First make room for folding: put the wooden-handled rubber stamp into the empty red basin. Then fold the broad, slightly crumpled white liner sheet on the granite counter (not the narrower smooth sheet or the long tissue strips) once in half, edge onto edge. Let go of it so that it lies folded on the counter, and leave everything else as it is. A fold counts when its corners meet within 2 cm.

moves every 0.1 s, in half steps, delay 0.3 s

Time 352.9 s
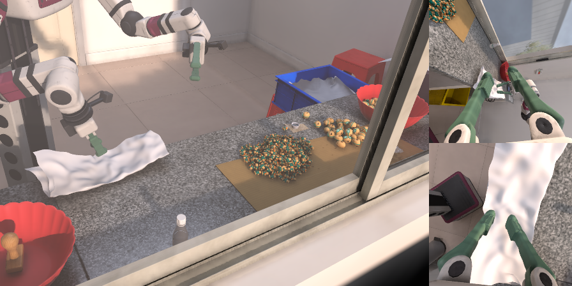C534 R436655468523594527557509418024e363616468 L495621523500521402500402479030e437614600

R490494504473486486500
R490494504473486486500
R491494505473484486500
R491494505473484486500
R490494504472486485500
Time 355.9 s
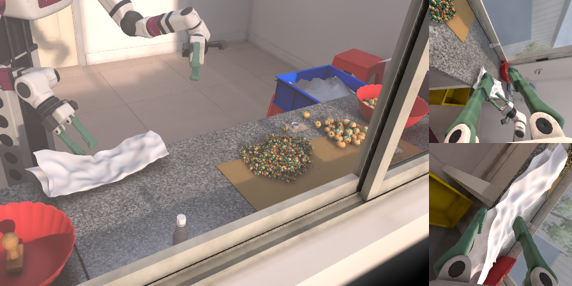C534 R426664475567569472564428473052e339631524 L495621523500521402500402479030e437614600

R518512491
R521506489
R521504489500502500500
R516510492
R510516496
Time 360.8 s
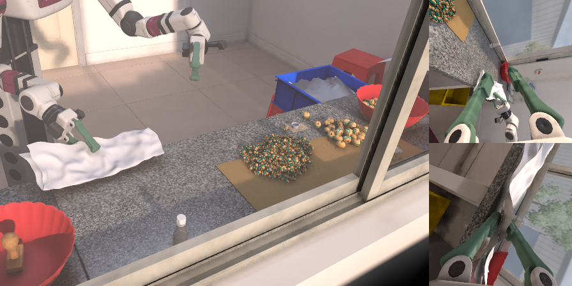C534 R432661473580547463543412480002e339631529 L495621523500521402500402479030e437614600

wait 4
R508476490501504497500
R517450478502508496500
R519442474505512497500
R519442474509514495500
R519442477511516491500
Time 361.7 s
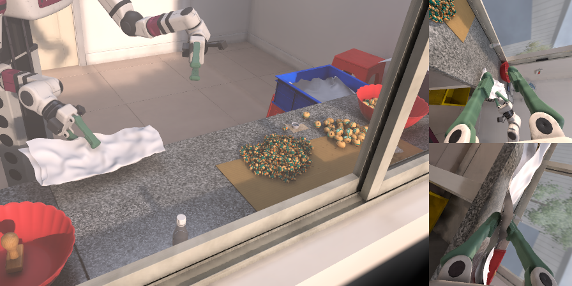C534 R434655471580546461541411478002e340631527 L495621523500521402500402479030e437614600

R517442478513518487500
R515444479517520485500
R514448482519522486500
R513452483521522485500
R511458484522520482500
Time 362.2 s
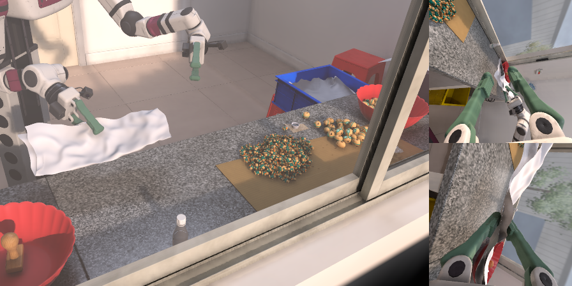C534 R439639465577544454528412462002e347634520 L495621523500521402500402479030e437614600

R510464486522520482500
R509468488522520482500
R509470488522520482500
R508472490523520481500
R506476491523518481500
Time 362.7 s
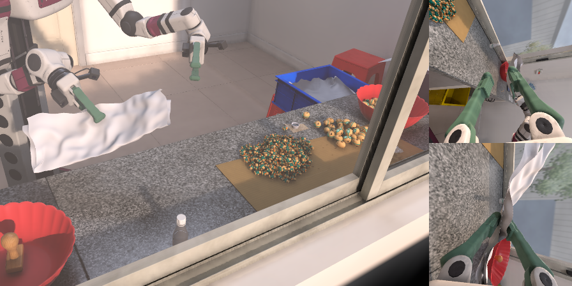C534 R442628460575542448504420441002e354635513 L495621523500521402500402479030e437614600

R506478491522516482500
R506480491521518480500
R505482492522518479500
R506484494523518481500
R506482494521516480500
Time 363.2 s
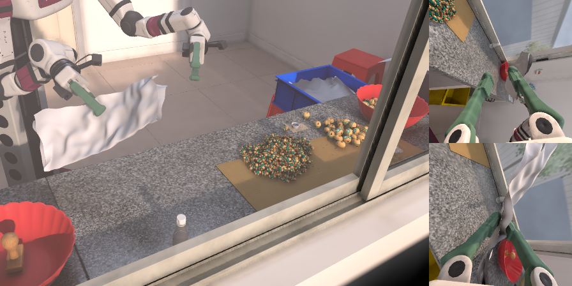C534 R444621458573540444478436426002e360635509 L495621523500521402500402479030e437614600

R505484492521516480500
R503486493522518479500
R504486495522518479500
R504488495522516479500
R504490495522516479500
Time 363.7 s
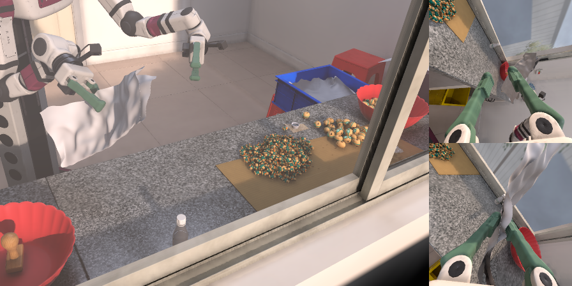C534 R445617456571538441455460420002e364635507 L495621523500521402500402479030e437614600

R502492496521516480500
R502492496521516480500
R502494496521514480500
R501496497513510487500
hold
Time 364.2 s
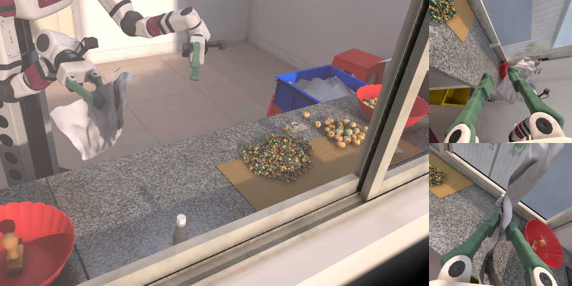C534 R446614455569537438437487423002e367635506 L495621523500521402500402479030e437614600

hold
hold
hold
hold
hold
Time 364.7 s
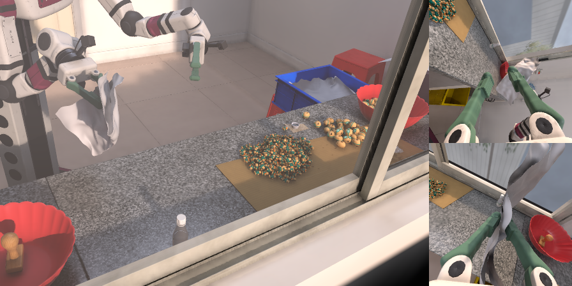C534 R446614454568537437433495425002e368635506 L495621523500521402500402479030e437614600

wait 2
R502500499511506491500
R501500497520514483500
R501502497522516479500
R502504499522518479500
R501506497522518479500
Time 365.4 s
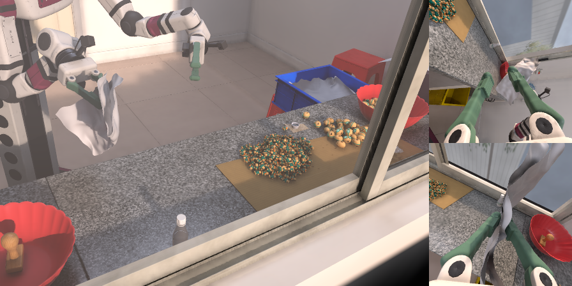C534 R446614454568537437431502428002e369634506 L495621523500521402500402479030e437614600

R501506497522516479500
R499506498522516479500
R499508498522516479500
R501510497521516480500
R501512497521518480500
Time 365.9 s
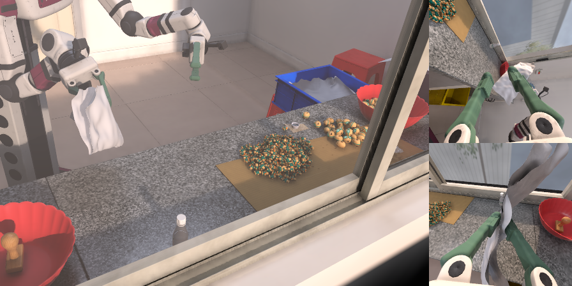C534 R447615453565538434424531443002e370635507 L495621523500521402500402479030e437614600

R500512500522518479500
R500512500522516479500
R499512498522516479500
R499514498521518480500
R499516498521518480500
